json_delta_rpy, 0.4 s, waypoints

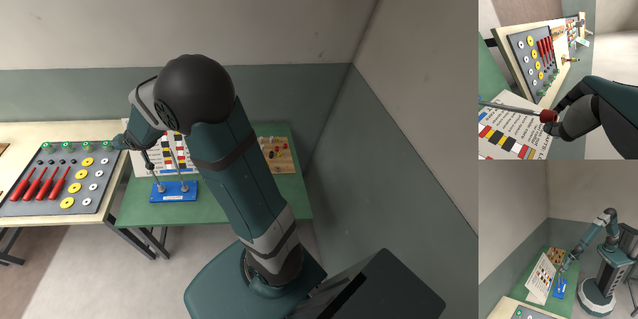R 640 124 1071, 53 -37 -76, 58 81 0, 10, tips 16 29 125, 15 62 126, 7 45 65. Base. Head -36 52. Camera 1 129 1645, 50 -36 -78, -58 -81 0

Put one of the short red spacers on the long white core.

{"arm": {"position": {"x": 0.8, "y": 1.0, "z": -9.9}, "grip": 0.00, "thumb": {"thumb_x": 0.9, "thumb_y": 7.6, "thumb_z": -1.8}, "index": {"index_x": 1.0, "index_y": -7.1, "index_z": -1.8}, "middle": {"middle_x": 0.0, "middle_y": 0.0, "middle_z": -0.2}}, "base": {"forward": 0.1, "left": 0.0, "turn_left": 0.0}}
